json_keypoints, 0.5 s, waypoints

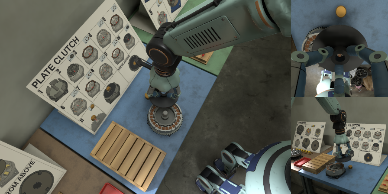R 426 125 130, 1 -1 -100, -20 -98 0, 27, tips 0 -21 146, 20 11 146, -19 10 146. Base. Camera 219 334 747, 34 -22 -91, -64 -77 -6
{"arm": {"points": [425.8, 126.0, 249.9, 431.3, 148.4, 129.8, 421.6, 102.3, 130.0], "thumb": [0.0, -20.6, 145.7], "index": [19.7, 11.3, 146.1], "middle": [-19.0, 9.9, 146.0]}, "base": [0.0, 0.0, 0.000]}

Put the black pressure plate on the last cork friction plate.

{"arm": {"points": [380.3, 154.7, 243.9, 384.4, 171.2, 124.0, 377.8, 139.3, 123.8], "thumb": [0.0, -0.7, 135.5], "index": [-7.3, -2.9, 130.1], "middle": [7.9, -2.3, 130.0]}, "base": [-0.3, -0.3, 0.000]}
